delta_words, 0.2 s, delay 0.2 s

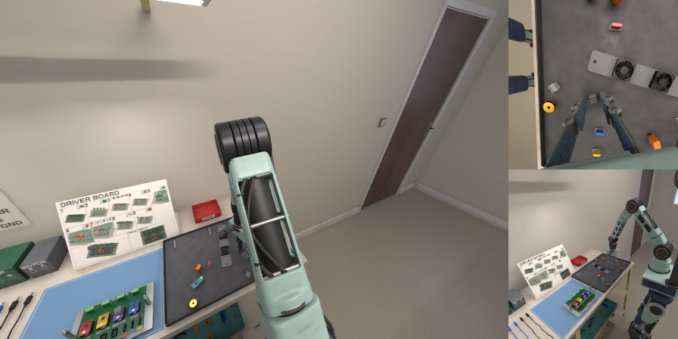R -49 700 471, 0 100 0, -73 0 68, 32. Base. Camera 741, 0 51 86, 100 0 0

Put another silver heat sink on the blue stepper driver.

R down 9 tipaway 0 B500500500
